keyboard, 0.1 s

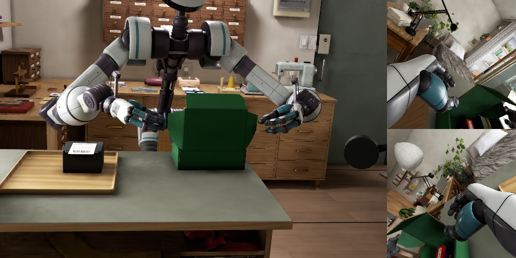R -97 334 1427, 96 27 3, 1 6 -100, 28, tips 21 34 153, 30 82 155, 5 82 154. L 272 335 1485, -92 27 -29, -31 -6 95, 28, tips 21 -34 153, 30 -82 155, 6 -82 154. Base. Camera 1361, 1 24 97, 100 -6 0

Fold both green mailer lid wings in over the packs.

R> a1 f1 s5 q3 L> d3 f1 s4 e3
